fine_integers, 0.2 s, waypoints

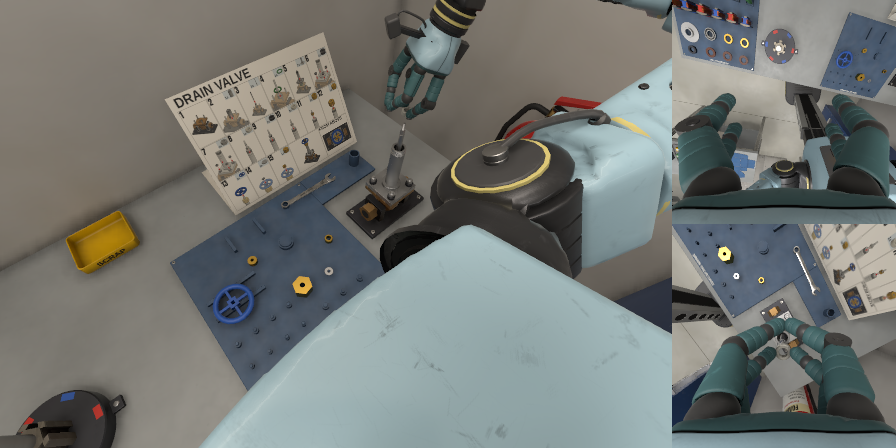R 295 -502 311, 23 26 -94, 74 -67 0, 0, tips 19 -5 131, 19 8 131, -19 14 131, -19 -17 131. L 394 239 580, 0 0 -100, 0 -100 0, 100, tips 19 58 131, 19 -58 131, -19 -58 131, -19 58 131. Base. Head -52 58. Camera 94 -56 668, 33 -42 -85, -79 -61 0
29540,-50188,31087,-26997,-12033,-4808,0,1857,-518,13062,1857,795,13066,-1857,1445,13074,-1857,-1681,13078,39382,23895,58043,-31410,-16,38,9996,1856,5798,13089,1857,-5818,13086,-1857,-5818,13086,-1857,5801,13082,0,0,0,-9103,10098

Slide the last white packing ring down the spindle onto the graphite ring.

29454,-50178,30613,-27034,-12045,-4759,0,1857,-251,12956,1857,471,12948,-1857,928,12909,-1857,-1166,12920,39389,23902,58037,-31416,-9,31,9957,1856,5820,13084,1857,-5777,13076,-1857,-5778,13076,-1857,5762,13072,5,2,0,-9097,10096
